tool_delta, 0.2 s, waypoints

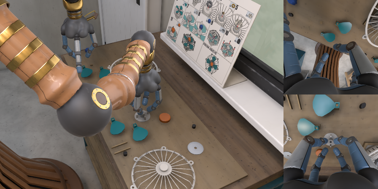R 4 751 798, 0 100 0, 31 0 95, 34, tips 0 -27 179, 26 0 179, 0 26 179, -26 0 179. L -267 680 1058, 0 100 0, 99 0 12, 30, tips 0 25 179, 146 0 157, 0 -25 179, -146 0 157. Base. Camera 819, 0 65 76, 100 0 0

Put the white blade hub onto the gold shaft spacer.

R500501505500500501501t500500500i500500500m500500500r500500500 L500500500500500500501t500500500i500500500m500500500r500500500 B500500500
